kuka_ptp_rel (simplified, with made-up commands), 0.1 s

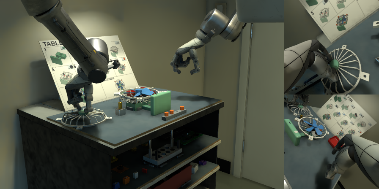R joints 80 66 -126 115 -3 -25 104, 565 -225 125, 0 0 -100, 85 52 0, 21, tips 15 24 122, 17 77 124, 7 47 80, -11 44 71. L joints 71 49 -117 101 17 -51 122, 642 208 40, 0 0 -100, -99 -13 0, 14, tips 16 -30 122, 18 -71 123, 7 -49 69, -11 -47 61. Torso joints 834. Camera -245 675 346, 75 -62 -25, -64 -77 -2

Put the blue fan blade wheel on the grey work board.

R: PTP_REL {A1 0.36, A2 -1.37, A3 0.21, A4 0.30, A5 1.61, A6 -2.02, A7 0.81}
R: GRIP(23.1)
L: GRIP(0.0)
